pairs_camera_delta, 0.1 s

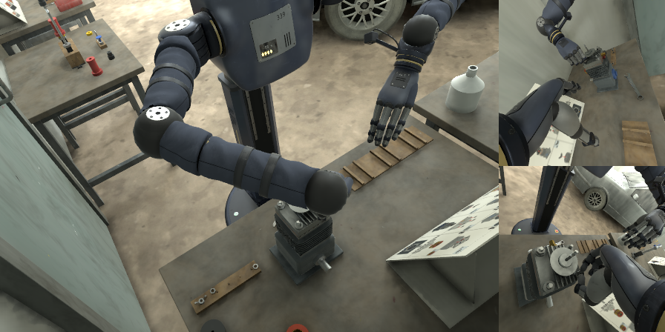R 163 93 813, 16 66 73, 23 -75 62, 2, tips 18 35 105, 19 58 109, 7 45 70, -10 41 63, -21 40 57. L 316 -96 894, 2 75 66, 52 -57 64, 96, tips 15 14 122, 21 -109 123, 4 -109 124, -13 -109 121, -28 -107 100. Base. Camera 894, -16 -66 -74

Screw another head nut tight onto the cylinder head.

R: position x=+0 y=+0 z=+1 grip=+4 thumb thumb_x=+2 thumb_y=-3 thumb_z=-1 index index_x=-1 index_y=+5 index_z=-1 middle middle_x=+0 middle_y=+0 middle_z=+0 ring ring_x=+0 ring_y=+0 ring_z=+0 little little_x=+0 little_y=+0 little_z=+0 | L: position x=+0 y=+0 z=+0 thumb thumb_x=+0 thumb_y=+0 thumb_z=+0 index index_x=+0 index_y=+0 index_z=+0 ring ring_x=+0 ring_y=+0 ring_z=+0 little little_x=+0 little_y=+0 little_z=-1 | base forward=+0 left=+0 turn_left=+0.0
